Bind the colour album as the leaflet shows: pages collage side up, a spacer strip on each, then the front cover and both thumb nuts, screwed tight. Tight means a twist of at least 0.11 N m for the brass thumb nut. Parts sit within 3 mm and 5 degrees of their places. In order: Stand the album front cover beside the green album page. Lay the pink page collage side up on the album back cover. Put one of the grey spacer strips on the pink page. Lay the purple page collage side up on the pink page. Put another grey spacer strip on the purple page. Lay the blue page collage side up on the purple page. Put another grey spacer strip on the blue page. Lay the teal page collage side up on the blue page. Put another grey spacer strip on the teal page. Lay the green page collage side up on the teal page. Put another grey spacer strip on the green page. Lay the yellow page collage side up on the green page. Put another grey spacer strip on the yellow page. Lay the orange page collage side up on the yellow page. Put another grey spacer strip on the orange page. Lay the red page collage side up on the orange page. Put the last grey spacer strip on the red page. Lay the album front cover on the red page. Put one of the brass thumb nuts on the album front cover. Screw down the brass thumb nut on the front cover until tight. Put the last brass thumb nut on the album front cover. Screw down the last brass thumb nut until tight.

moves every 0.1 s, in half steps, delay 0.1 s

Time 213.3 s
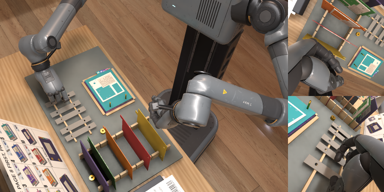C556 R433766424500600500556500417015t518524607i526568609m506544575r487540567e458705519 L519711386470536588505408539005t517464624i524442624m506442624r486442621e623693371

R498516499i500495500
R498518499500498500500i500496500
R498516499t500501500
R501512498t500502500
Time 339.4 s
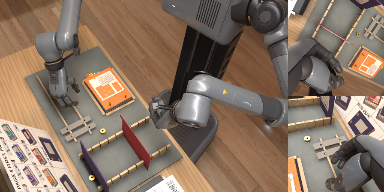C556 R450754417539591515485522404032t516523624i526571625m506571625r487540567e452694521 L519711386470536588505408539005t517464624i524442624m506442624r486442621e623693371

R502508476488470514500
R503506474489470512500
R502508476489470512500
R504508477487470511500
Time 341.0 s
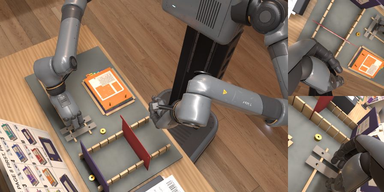C556 R451764399500600500557500418032t516523624i526571625m506571625r487540567e453701502 L519711386470536588505408539005t517464624i524442624m506442624r486442621e623693371

R502510501
hold
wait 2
R500502500
hold
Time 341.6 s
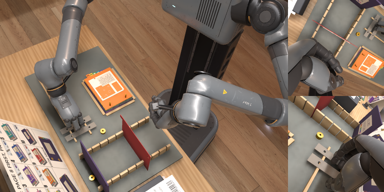C556 R451766399500600500557500418032t516523624i526571625m506571625r487540567e453702502 L519711386470536588505408539005t517464624i524442624m506442624r486442621e623693371

R500506500
R500508500
R499508502
R498504503
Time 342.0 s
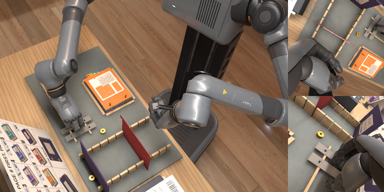C556 R451767399500600500557500418032t516523624i526571625m506571625r487540567e454702502 L519711386470536588505408539005t517464624i524442624m506442624r486442621e623693371

R496502507
R493500508
R492500509
R492500509
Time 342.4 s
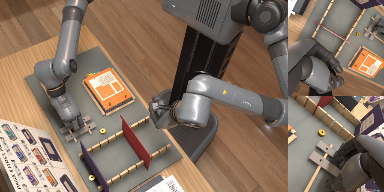C556 R450767400500600500557500418032t516523624i526571625m506571625r487540567e453702503 L519711386470536588505408539005t517464624i524442624m506442624r486442621e623693371

R494500510
R493500512
R492496509
R495492504
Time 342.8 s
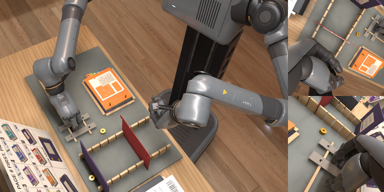C556 R448767403500600500557500418032t516523624i526571625m506571625r487540567e453701505 L519711386470536588505408539005t517464624i524442624m506442624r486442621e623693371

R500488500
R502486497e493488501
R501482494
R500480491
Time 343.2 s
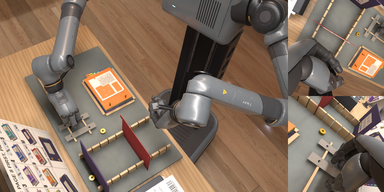C556 R448765402500600500557500418032t516523624i526571625m506571625r487540567e452699505 L519711386470536588505408539005t517464624i524442624m506442624r486442621e623693371

R500484491
R499488493
hold
hold
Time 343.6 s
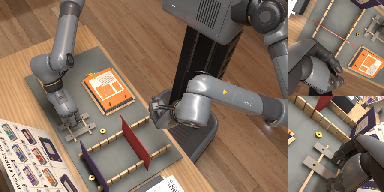C556 R448762401500600500557500418032t516523624i526571625m506571625r487540567e451699504 L519711386470536588505408539005t517464624i524442624m506442624r486442621e623693371

R500500500
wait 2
Rt500496500i500505501m500496498
Rt500486501i501516502m500483487
Rt500474500i502527500m500474468
Rt501473499i503526498m500481463
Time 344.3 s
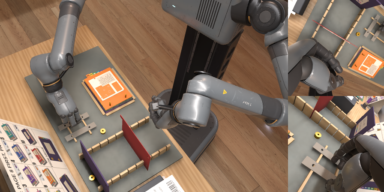C556 R448762401500600500557500418040t516514625i527583627m506558616r487540567e451699504 L519711386470536588505408539005t517464624i524442624m506442624r486442621e623693371

Rt501478497i502518497m500492471
Ri501508498m500498482
hold
hold
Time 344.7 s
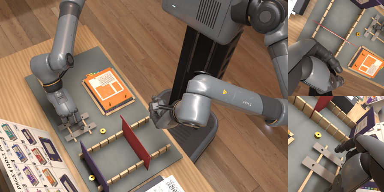C556 R448762401500600500557500418070t517489622i529605624m506544580r487540567e451699504 L519711386470536588505408539005t517464624i524442624m506442624r486442621e623693371

Rt499502501i499493502
R500500500500502500500t500508502i499487502m500500499
R500502500500504500500t500512502i499485500
R500504500500504500500t500513501i499490497
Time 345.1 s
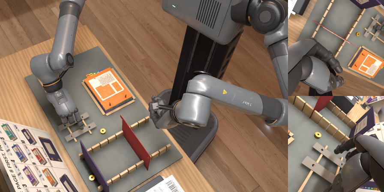C556 R448762400500600500556500417065t517490623i528598625m506543575r487540567e451699504 L519711386470536588505408539005t517464624i524442624m506442624r486442621e623693371

R500504500500506500500i500491490
R500502500500506500500i500489485
R500502500500504500500t500503495i499490488
R500502500500504500500t500507490i499490494
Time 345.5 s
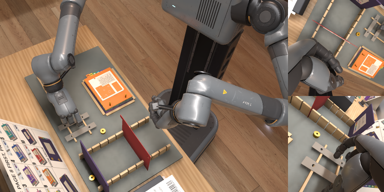C556 R448762400500600500553500415041t517503624i527579612m506544575r487540567e452699504 L519711386470536588505408539005t517464624i524442624m506442624r486442621e623693371

R500504500500506500500t500511485i499491499
R501504498500506500500t500510488i499494500
R503502499500504500500t500510493i500497499
R502502501500504500500t500509497
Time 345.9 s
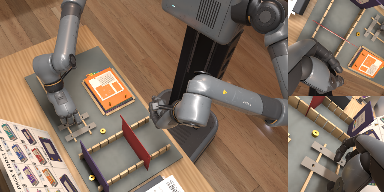C556 R448763400501600500550500413025t517515610i526569610m506544575r487540567e452700505 L519711386470536588505408539005t517464624i524442624m506442624r486442621e623693371

R499504502500506500500t500500499i500497499
R500506500500506500500t500499500i500499500
R500506500500506500500t500502500
R501504498
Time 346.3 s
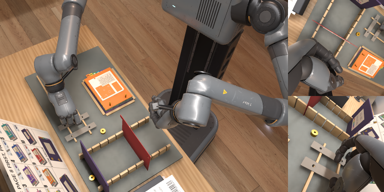C556 R448764400501600500546500411019t517520607i526567608m506544575r487540567e452700505 L519711386470536588505408539005t517464624i524442624m506442624r486442621e623693371

R501502498500504500500t500501500
R500504500500506500500t501503499i500496499m500500498r500500498
R500506500t500502500i500501500m500501500r500500501
R500508500499504502500m500500501r500500501
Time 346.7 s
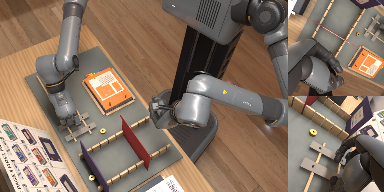C556 R448765400501600500543500410014t518524607i526565608m506544574r487540566e453701506 L519711386470536588505408539005t517464624i524442624m506442624r486442621e623693371

R500510500m500500501r500500501
R502514501
R502516501
R502516501
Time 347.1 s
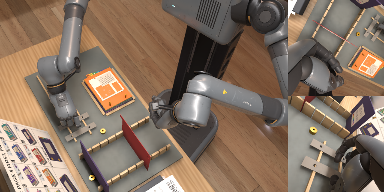C556 R448767400500600500541500409015t517525608i526568609m506544575r487540567e453702506 L519711386470536588505408539005t517464624i524442624m506442624r486442621e623693371

R500514500
R500510500
R500508500
R500508500
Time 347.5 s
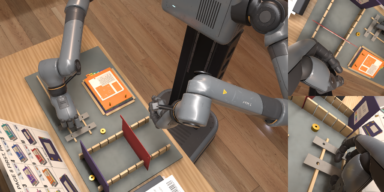C556 R449770400500600500541500409015t517525608i526568609m506544575r487540567e454703505 L519711386470536588505408539005t517464624i524442624m506442624r486442621e623693371

R500506500
R500504500
hold
hold
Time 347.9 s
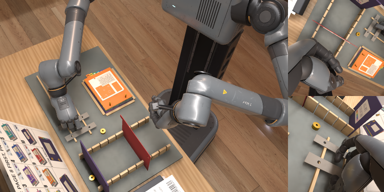C556 R448772400500600500541500409015t517525608i526568609m506544575r487540567e455703505 L519711386470536588505408539005t517464624i524442624m506442624r486442621e623693371

hold
R500500500t500505500i500496500
R500502500
Ri500496500
Ri500496500
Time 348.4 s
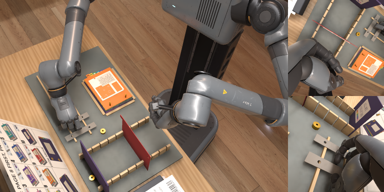C556 R448772400500600500541500409008t517529608i526564609m506544575r487540567e455704505 L519711386470536588505408539005t517464624i524442624m506442624r486442621e623693371

Rt500501500i500496500
Rt500497500i500500501
Rt500501499i500498499m500500499r500500499
Ri500498498m500500497r500500497
Rt501504499i500496498
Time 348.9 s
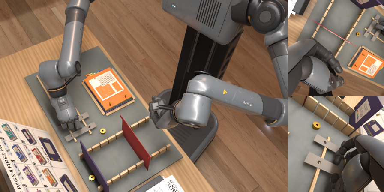C556 R448772400500600500541500409008t517528607i525562609m506544575r487540567e455704505 L519711386470536588505408539005t517464624i524442624m506442624r486442621e623693371

Rm500500497r500500497
R500502500
hold
Rt500503499m500500499
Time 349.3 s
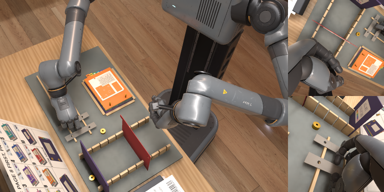C556 R448772400500600500541500409007t517529607i525561608m506544571r487540563e455704505 L519711386470536588505408539005t517464624i524442624m506442624r486442621e623693371

hold
hold
R500500500
hold
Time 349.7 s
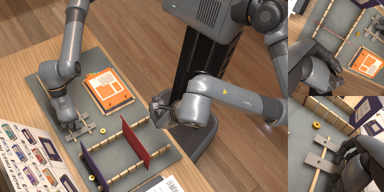C556 R448772400500600500541500409007t517529607i525561608m506544570r487540563e455704505 L519711386470536588505408539005t517464624i524442624m506442624r486442621e623693371

R500498500
hold
R500496500
R500494500
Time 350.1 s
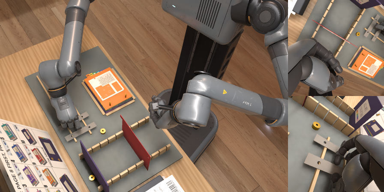C556 R448772400500600500541500409006t517529607i525561608m506544570r487540563e455703505 L519711386470536588505408539005t517464624i524442624m506442624r486442621e623693371

R500490500
R500488500t501504498i500496499r500501499
R500488500t501505498m500500499
R500490500i499496499m500500498r500501498
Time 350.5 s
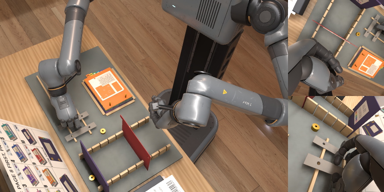C556 R449770400500600500542500409006t517530607i525560608m506544570r487541563e454703505 L519711386470536588505408539005t517464624i524442624m506442624r486442621e623693371

R500492500t501506498i499495498
R500494500t501505499
hold
hold
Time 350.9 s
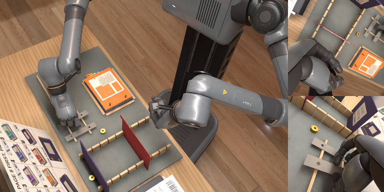C556 R448768400500600500541500409005t517530607i525560609m506544568r487542561e454702506 L519711386470536588505408539005t517464624i524442624m506442624r486442621e623693371

Rt502504499i500497499
hold
R500498500m500500501r500499501
R498496499
